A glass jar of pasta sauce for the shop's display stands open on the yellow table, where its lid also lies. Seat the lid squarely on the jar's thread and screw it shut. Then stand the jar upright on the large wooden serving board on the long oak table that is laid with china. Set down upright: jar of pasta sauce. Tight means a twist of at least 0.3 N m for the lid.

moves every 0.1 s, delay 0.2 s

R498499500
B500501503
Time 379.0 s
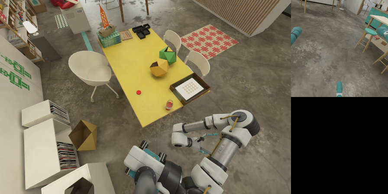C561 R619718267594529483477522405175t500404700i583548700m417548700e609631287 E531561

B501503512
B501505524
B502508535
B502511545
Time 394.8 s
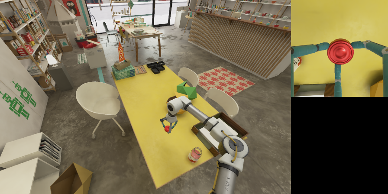C543 R549712375500600501512499599052t500469698i529519699m471512698e601639305 E493543

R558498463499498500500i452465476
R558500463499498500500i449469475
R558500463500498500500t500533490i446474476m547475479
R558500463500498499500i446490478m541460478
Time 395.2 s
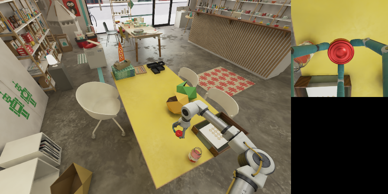C543 R569710362500600500510500599052t500470697i534511699m475521698e618639290 E493543

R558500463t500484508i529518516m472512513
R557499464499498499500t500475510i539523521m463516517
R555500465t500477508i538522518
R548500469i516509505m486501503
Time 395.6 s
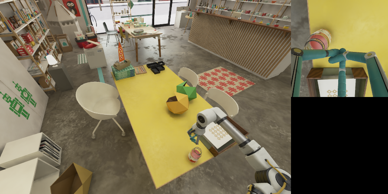C543 R589710350500600501508499600006t500487695i495497688m500508693e630646273 E493543

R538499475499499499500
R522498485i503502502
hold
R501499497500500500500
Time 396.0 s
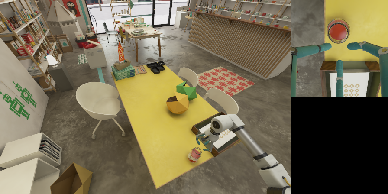C543 R605710340500600500506500600042t500473699i523513699m477514700e637652259 E493543

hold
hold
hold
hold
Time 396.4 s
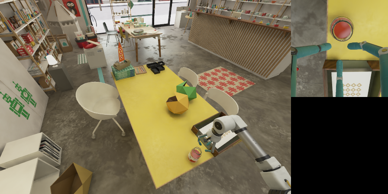C543 R606710339500600500506500600042t500473699i523514700m477514700e638653257 E493543

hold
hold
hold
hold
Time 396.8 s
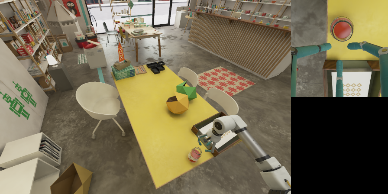C543 R606710339500600500506500600042t500473699i523514700m477514700e638653257 E493543

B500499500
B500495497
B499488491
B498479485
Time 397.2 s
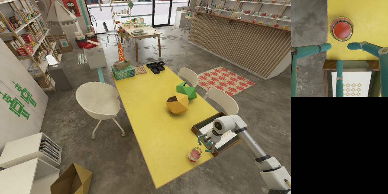C543 R607710339500600500506500600042t500473699i523514700m477514700e638653257 E493543

B497472481
B496465476
B495459471
B495454467
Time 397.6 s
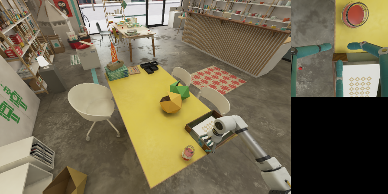C543 R609710339500600500506500600042t500473699i523514700m477514700e638653258 E493543

B494450464
B493446461
B492443458
B492440456
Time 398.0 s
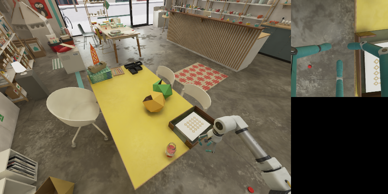C543 R608711339500600500506500600042t500473699i523514700m477514700e636653258 E493543

B492438455
B492438455
B492439456
B492441457
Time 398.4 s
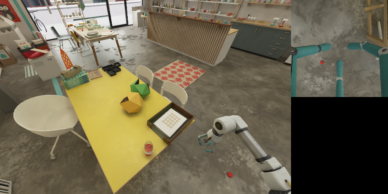C543 R607711339500600500506500600042t500473699i523514700m477514700e635653259 E493543

B493443459
B493447462
B494451465
B495456468
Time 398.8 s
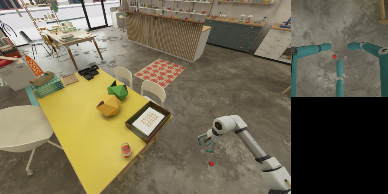C543 R606711339500600500506500600042t500473699i523514700m477514700e634653259 E493543

B496462472
B496468477
B497475482
B498482487
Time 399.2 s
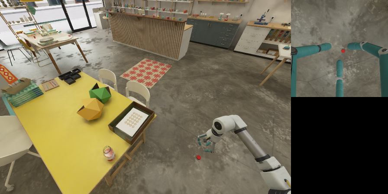C543 R605711339499600500506500600042t500473699i523514700m477514700e634653258 E493543

B499490493
B501497497
B506498495
B513495490
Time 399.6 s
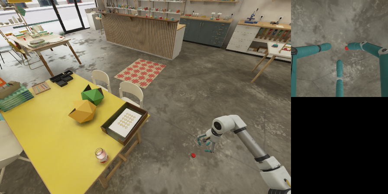C543 R604711339499600500506500600042t500473699i523514700m477514700e635653257 E493543

B521491484
B529488478
B536485472
B542482466
